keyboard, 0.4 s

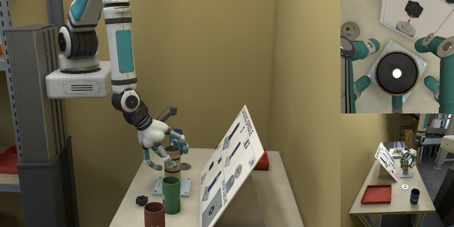R -6 498 1171, 52 82 24, -35 46 -81, 88, tips 0 -52 147, 49 -16 147, 31 42 146, -31 42 147, -49 -16 147. Camera 619, 0 29 96, 100 2 0

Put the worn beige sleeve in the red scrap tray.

> f2 w1
